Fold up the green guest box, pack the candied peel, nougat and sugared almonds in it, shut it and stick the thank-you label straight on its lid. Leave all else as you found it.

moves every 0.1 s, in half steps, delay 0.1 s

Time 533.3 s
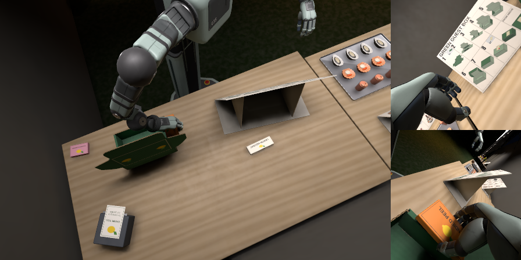C569 R460706334501600500594499533050t513506605i518568605m502568605r490568602e460598332 L608686441504597475487526596031t512482604i518439605m503439605r489439602e580638541

R423508461
R437506467500496498500
R452504475
R474502488
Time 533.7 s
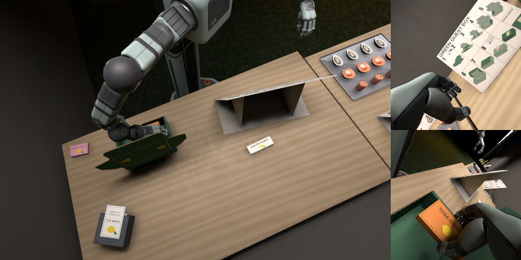C569 R445707327502600501593498536050t513506605i518568605m502568605r490568602e449605331 L608686441504597475487526596031t512482604i518439605m503439605r489439602e580638541

hold
hold
hold
hold
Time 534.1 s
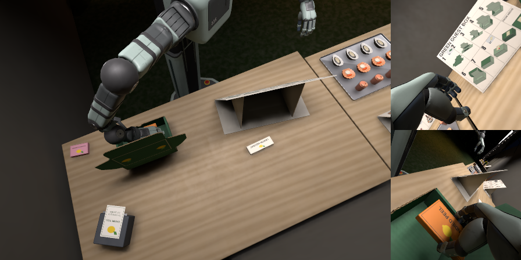C569 R443708326502600501593498536050t513506605i518568605m502568605r490568602e446607332 L608686441504597475487526596031t512482604i518439605m503439605r489439602e580637541

hold
R498508502
R500518502
R500528502
R502534504
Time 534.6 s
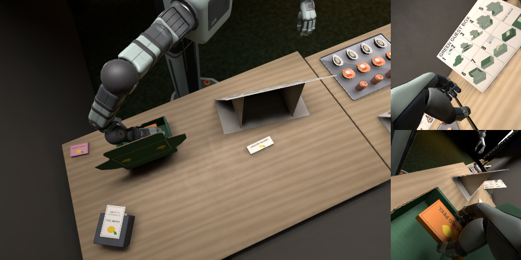C569 R443710326502600501593498536050t513506605i518568605m502568605r490568602e446608331 L608686441504597475487526596031t512482604i518439605m503439605r489439602e580637541

R502538504
R502538504
R500538502
R500538500
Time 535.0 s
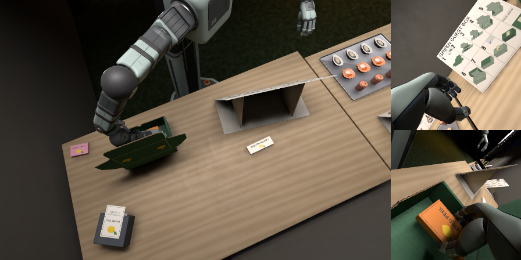C569 R444717326502600501593498536050t513506605i518568605m502568605r490568602e443613331 L608686441504597475487526596031t512482604i518439605m503439605r489439602e580637541

R498538500
R498536502
R500530504
R500524504
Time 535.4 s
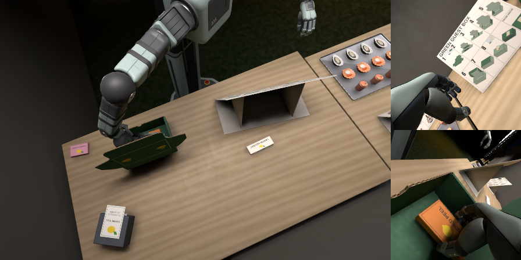C569 R444725326502600501593498536050t513506605i518568605m502568605r490568602e440620331 L608686441504597475487526596031t512482604i518439605m503439605r489439602e580637541

R500512502
hold
hold
Rt499517498i500490499m501494499r500498500
Rt500506500i500497500m500498500r500499500
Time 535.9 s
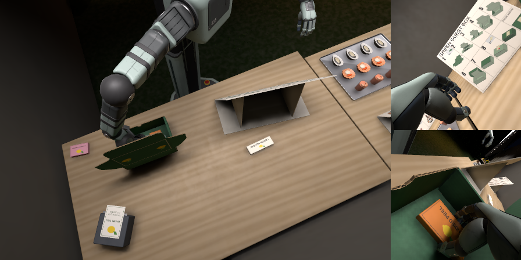C569 R444730326502600501593498536050t513506605i518568605m502568605r490568602e439622331 L608686441504597475487526596031t512482604i518439605m503439605r489439602e580637541

Rt500499500i500501500m500501500r500501500
hold
Ri500501500m500501500r500501500
Rt500499500i500501500m500501500r500502500
Rt500498500i500503500m500503500r500503500
Rt500494500i500508500m500508500r500508500
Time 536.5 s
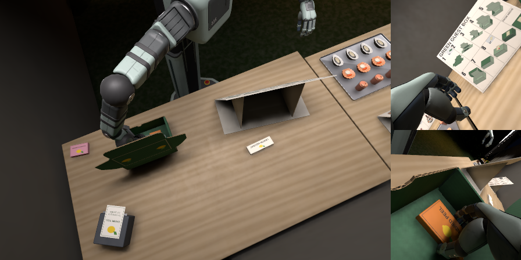C569 R444730326502600501593498536054t513504604i518570605m503570606r490569602e439622331 L608686441504597475487526596031t512482604i518439605m503439605r489439602e580637541

Rt500495500i500507500
Rt500498500
Rt500502500m501502500r500502500
hold
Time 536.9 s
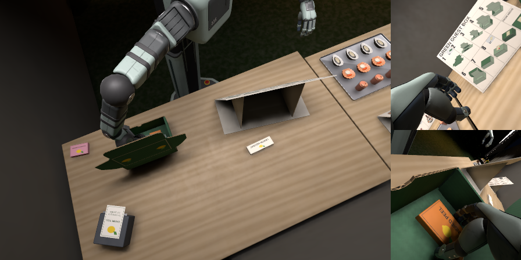C569 R444730326502600501593498536066t513499604i518577605m503578606r490577602e439622331 L608686441504597475487526596031t512482604i518439605m503439605r489439602e580637541

hold
R498494502
R496488500
R496478500
R500466502e510472500
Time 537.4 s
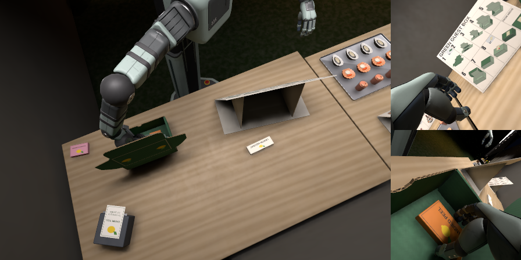C569 R443728326501600501593498536064t513501604i518578605m503578606r490577602e439621331 L608686441504597475487526596031t512482604i518439605m503439605r489439602e580637541

R500442504
R502420506
R510420508
R518434508
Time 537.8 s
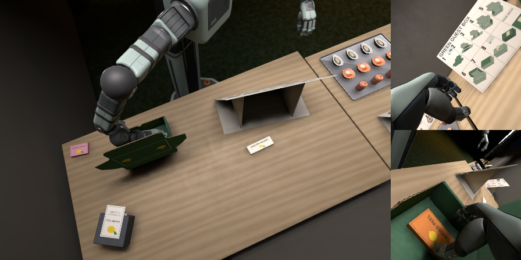C569 R444715326501600501593499536064t513501604i518578605m503578606r490577602e444612331 L608686441504597475487526596031t512482604i518439605m503439605r489439602e580637541

R512462506
hold
hold
hold
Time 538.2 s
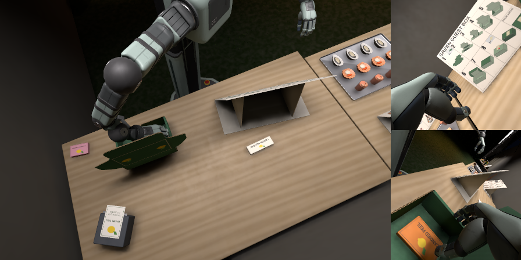C569 R446708327501600501593498536064t513501604i518578605m503578606r490577602e449606331 L608686441504597475487526596031t512482604i518439605m503439605r489439602e580637541

hold
hold
hold
R502500502
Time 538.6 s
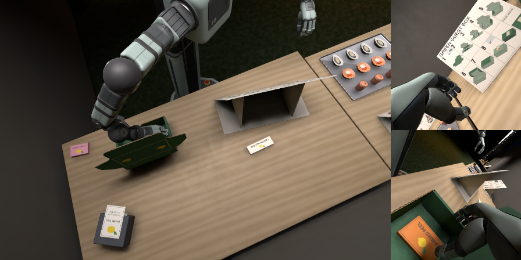C569 R446708327502600501593498536064t513501604i518578605m503578606r490577602e448606331 L608686441504597475487526596031t512482604i518439605m503439605r489439602e580637541

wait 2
R498498502
hold
R516496510500502500500t499498500i500502500m500502500r500502500
R544492525500504502500
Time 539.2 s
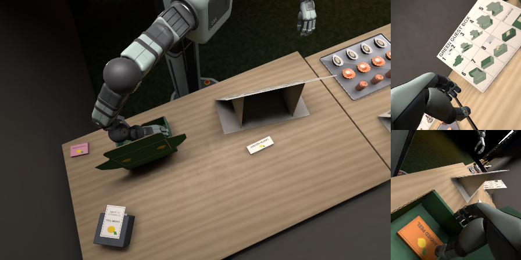C569 R446708327502600501593498536064t513501604i518578605m503578606r490577602e449606331 L608686441504597475487526596031t512482604i518439605m503439605r489439602e580637541

R565488537498504502500e550464503
R575486541498504502500
R577490537500506502500
R577496529500508502500
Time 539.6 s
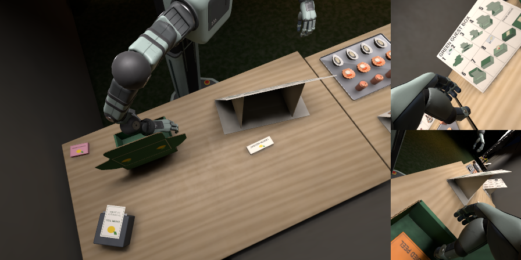C569 R459706333500600500594500533068t512499604i518579605m503579606r490579602e458600331 L608686441504597475487525596031t512482604i518439605m503439605r489439602e580638541

R582500522500512500500
R584502518500512498500
R586504516500512498500
R586502514500512500500
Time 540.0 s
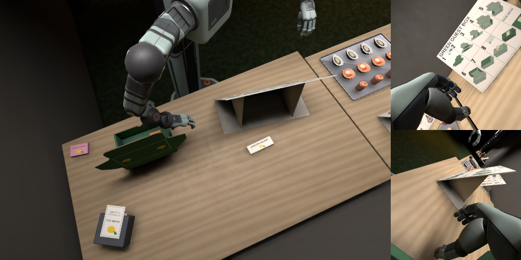C569 R476706338500600500597500526068t512499604i518579605m503579606r490579602e466596332 L608686441504597475487526596031t512482604i518439605m503439605r489439602e580638541

R580498497500514500500
R570496475500516500500
R561496453500516498500
R555494441500516498500
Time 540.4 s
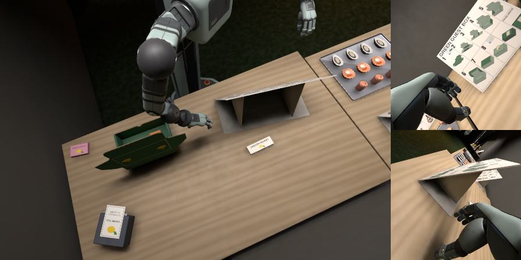C569 R493706337499600500599501516068t512499604i518579605m503579606r490579602e474594333 L608686441504597475487526596031t512482604i518439605m503439605r489439602e580638541

R553494435500518500500
R553496437500518500500
R551500445500520500500
R547506457500524498500
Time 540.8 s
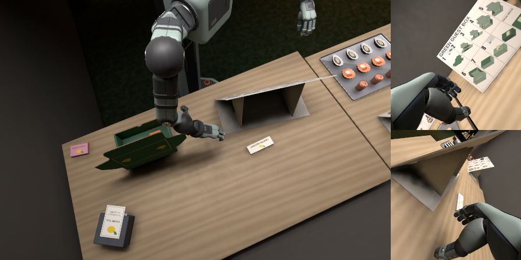C569 R505706324499600501600501503068t512499604i518579605m503579606r490579602e478593334 L608686441504597475487526596031t512482604i518439605m503439605r489439602e580638541

R543508465502528498500
R539510471502528500500
R537512471502528500500
R539512471502528500500
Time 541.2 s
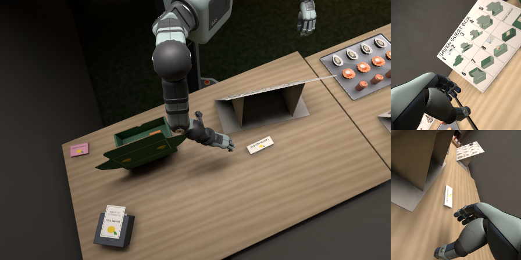C569 R514707317500600502599500487068t512499604i518579605m503579606r490579602e482596333 L608686441504597475487526596031t512482604i518439605m503439605r489439602e580638541

R539512471502530500500
R539514469502530500500
R537514469502528500500
R537512471502528500500
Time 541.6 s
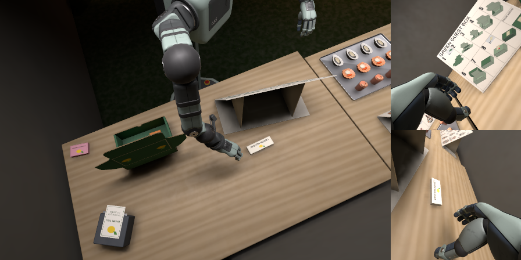C569 R524711309500600504593501463068t512499604i518579605m503579606r490579602e487598333 L608686441504597475487526596031t512482604i518439605m503439605r489439602e580638541

R540514481502528500500
R548520495502528500500
R556524511502528500500
R564528523502528500500
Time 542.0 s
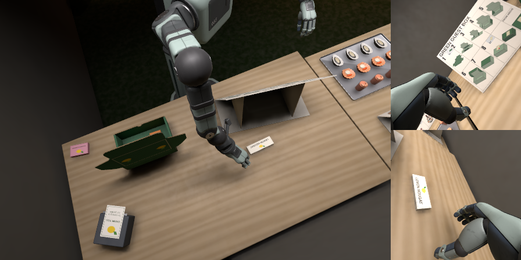C569 R532714305501600506585502447068t512499604i518579605m503579606r490579602e494602333 L608686441504597475487526596031t512482604i518439605m503439605r489439602e580638541

R560526527500526500500
R548522523500522500500
R530514517502514500500
hold
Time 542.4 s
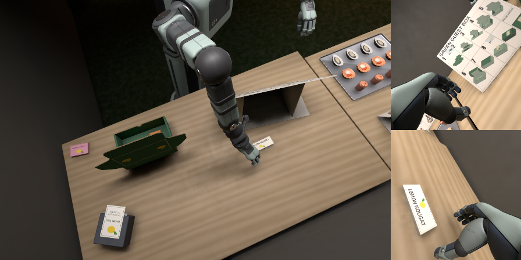C569 R546720310502600507572503430068t512499604i518579605m503579606r490579602e506606337 L608686441504597475487526596031t512482604i518439605m503439605r489439602e580638541

hold
hold
hold
hold
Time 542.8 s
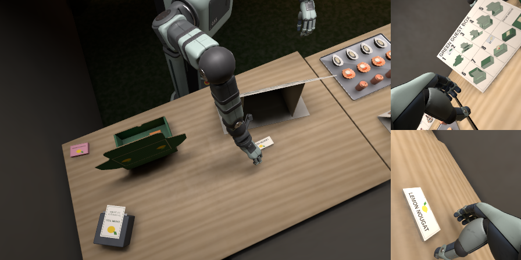C569 R547721311502600508570504429068t512499604i518579605m503579606r490579602e507606337 L608686441504597475487526596031t512482604i518439605m503439605r489439602e580638541

R498500498
R496500498
hold
hold
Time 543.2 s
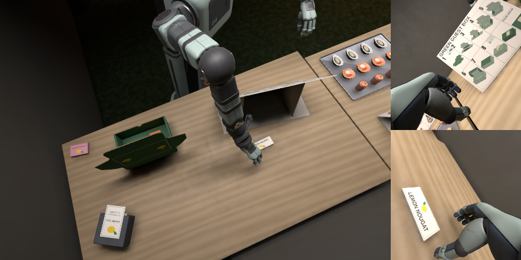C569 R547721310502600508570504429068t512499604i518579605m503579606r490579602e507607337 L608686441504597475487526596031t512482604i518439605m503439605r489439602e580638541

R498498500
R500498502
R504502506
R510506514498500500500
R516510522
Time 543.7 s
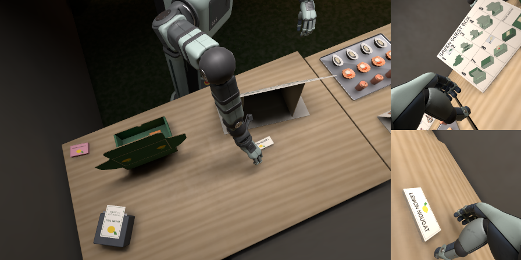C569 R548721311502600508570504429068t512499604i518579605m503579606r490579602e507607337 L608686441504597475487526596031t512482604i518439605m503439605r489439602e580638541

R519514528
R521516530
R522518526
R516522520498500498500
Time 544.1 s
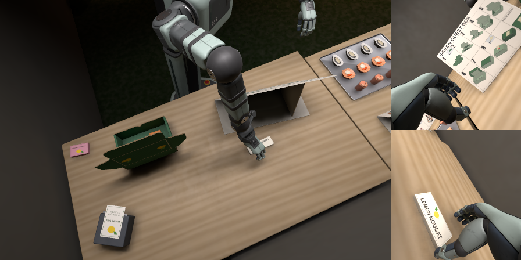C569 R552725317502600507570504429068t512499604i518579605m503579606r490579602e512609339 L608686441504597475487526596031t512482604i518439605m503439605r489439602e580638541

R508526512
R502526506500500500500
R500520500
R498510498
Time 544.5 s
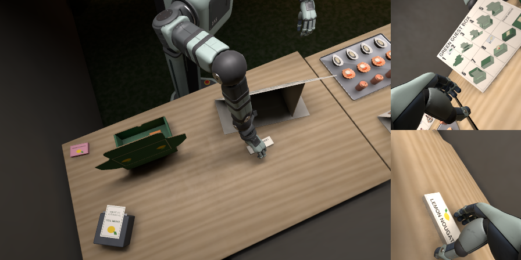C569 R554730319502600506570503429068t512499604i518579605m503579606r490579602e516614340 L608686441504597475487526596031t512482604i518439605m503439605r489439602e580638541

hold
hold
R498500500498500498500t500502500i500499500m500499500r500498500
R496500500496500496500t500505500i500495500m500496500r500494500
Rt500505500
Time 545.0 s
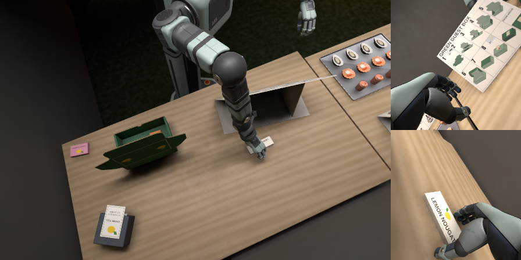C569 R554731319503600506570502429068t512499604i518579605m504580606r490579602e516615340 L608686441504597475487526596031t512482604i518439605m503439605r489439602e580638541

Rt500505500i500495500m500495500r500494500
Rt500505500i500495500m500495500r500495500
Rt500505500i500495500m500495500r500495500
Rt500505500i500495500m500495500r500495500
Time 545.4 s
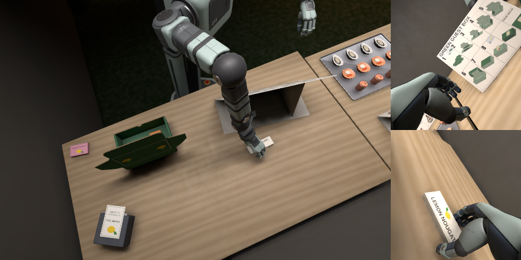C569 R554731319504600504570500429056t513505604i518573605m504574606r490572602e516615340 L608686441504597475487526596031t512482604i518439605m503439605r489439602e580638541

Rt500505500i500495500m500495500r500495500
Rt500504500i500495500m500495500r500495500
Rt500504500i500495500m500495500r500495500
Rt500504500i500495500m500494500r500495500
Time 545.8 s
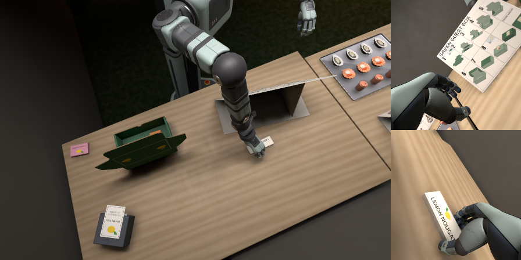C569 R554731319504600504570500429045t513510604i518567605m504568606r490566602e516615340 L608686441504597475487526596031t512482604i518439605m503439605r489439602e580638541

Rt500499500i500501500m500494500r500495500
Ri500501500m500494500r500495500
Rm500494500r500496500
Rt500501500i500499500m500499500r500498500
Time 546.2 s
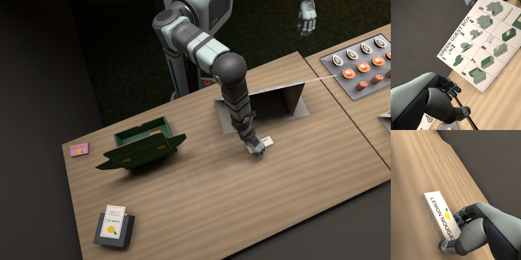C569 R554731319504600504570500429042t513510605i518567606m504562606r490561602e516615340 L608686441504597475487526596031t512482604i518439605m503439605r489439602e580638541

Rt501515498i500492499m500497498
Rt502528494i500485497m500494497
Rt503535489i499481495m500490496
Rt502532490m500489496
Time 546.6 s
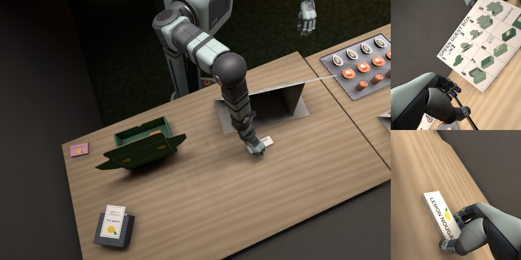C569 R554731319504600504570500429039t513512604i518565605m504561605r490558602e516615340 L608686441504597475487526596031t512482604i518439605m503439605r489439602e580638541

Rt503533490i499479495m500486496r500497500
hold
Rr500495499
Rt503534489
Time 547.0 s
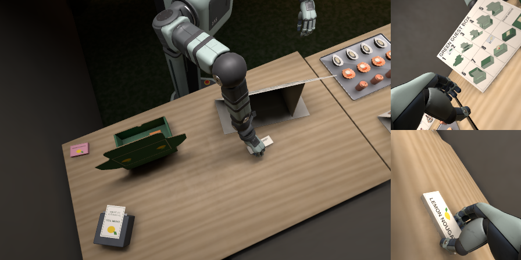C569 R554731319504600504570500429036t513514604i517564605m503560605r490557602e516615340 L608686441504597475487526596031t512482604i518439605m503439605r489439602e580638541

R498494500
R498488500
R494482498
R492478494
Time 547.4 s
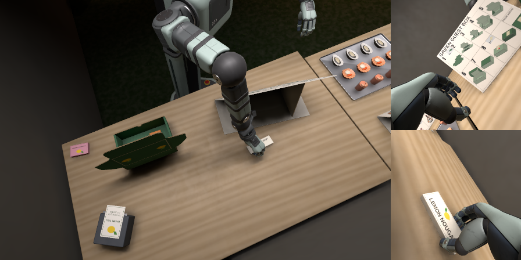C569 R554730319504600505570500429036t513514604i517564605m503560605r490556602e516615340 L608686441504597475487526596031t512482604i518439605m503439605r489439602e580638541

R486472486
R480470482
R472468475
R468470475t501534489
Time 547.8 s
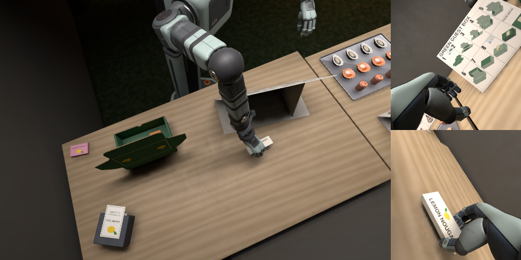C569 R552725316504600504570500429036t513514604i517564605m503559605r490556602e513610339 L608686441504597475487526596031t512482604i518439605m503439605r489439602e580638541

R476482484
hold
hold
R500498500
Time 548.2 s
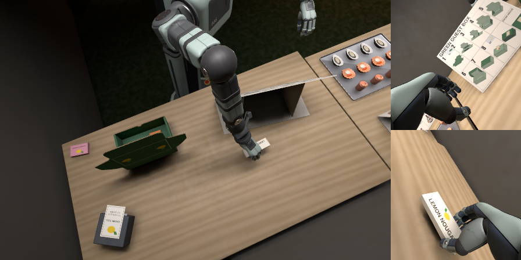C569 R548721313504600504570500429036t512514604i517564605m503560605r490556602e509606338 L608686441504597475487526596031t512482604i518439605m503439605r489439602e580638541

R496496500
R482488492500494500500e478494490
R464478483500486500500
R446466477500478500500
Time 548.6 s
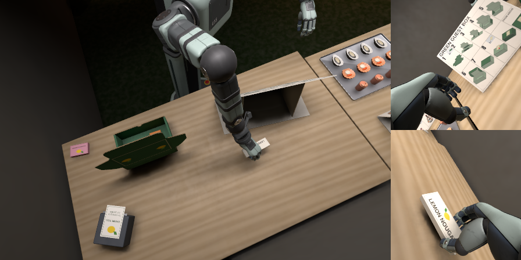C569 R547721313504600505570501429036t512514604i517564605m503560605r490556602e507606337 L608686441504597475487526596031t512482604i518439605m503439605r489439602e580638541

R432460475500474500500
R428462481500470498500
R430466493500470498500
R436474509500470500500
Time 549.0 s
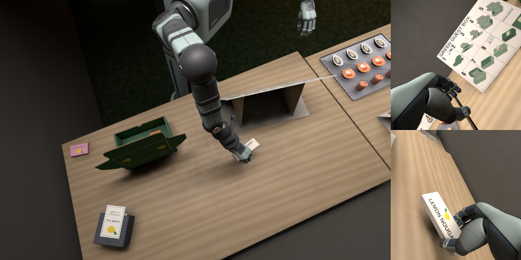C569 R534713307503600505583500444036t512514604i517563605m503559605r490556602e494600334 L608686441504597475487526596031t512482604i518439605m503439605r489439602e580638541

R440480523500470500500
R439482531500470500500
R437482535500472500500
R437482537500472500500
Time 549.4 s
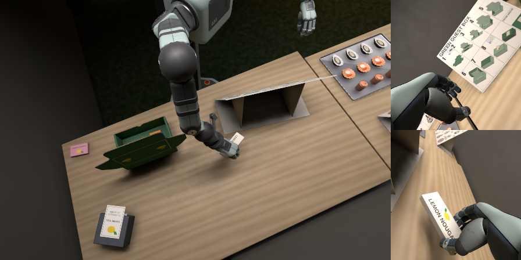C569 R522709310502600505592500461036t512514604i517563605m503559605r490556602e483596333 L608686441504597475487526596031t512482604i518439605m503439605r489439602e580638541

R437484539500470500500
R439488547500474500500
R441492555500480500500
R443496565500486500500
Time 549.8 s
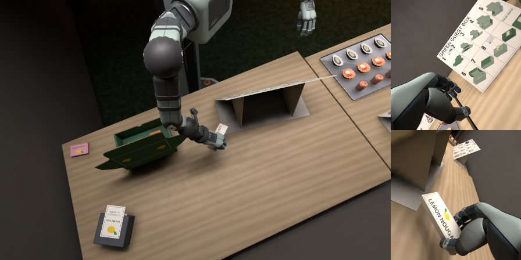C569 R508705320501600505599500483036t512514604i517563605m503559605r490556602e476593334 L608686441504597475487526596031t512482604i518439605m503439605r489439602e580638541

R443498569502488500500
R443498569502488500500
R443498563500488500500
R435498545500496500500
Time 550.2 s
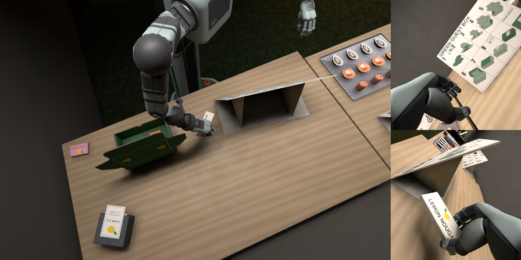C569 R497704332501600505600500492035t512514604i517563605m503559605r490556602e471592335 L608686441504597475487526596031t512482604i518439605m503439605r489439602e580638541

R428498525500504502500
R420498505502508500500
R414500490502512500500
R410500482500516500500
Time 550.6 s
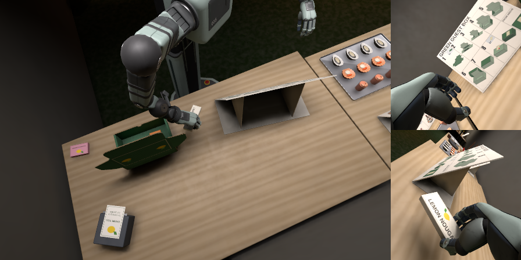C569 R481704340500600505600500492035t512514604i517563605m503559605r490556602e463593335 L608686441504597475487526596031t512482604i518439605m503439605r489439602e580638541

R408498482500516500500
R408496482500516500500
R410496482500516500500
R426498485500512500500
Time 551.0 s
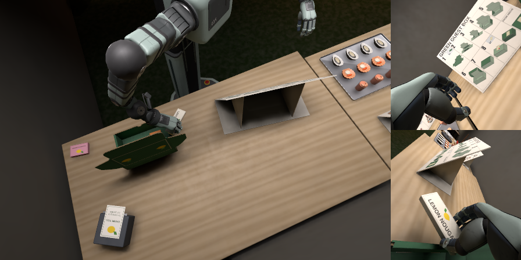C569 R462704336501600505598500481035t512514604i517563605m503559605r490556602e453596335 L608686441504597475487526596031t512482604i518439605m503439605r489439602e580638541

R446498489500508502500
R470498493500506502500
hold
hold
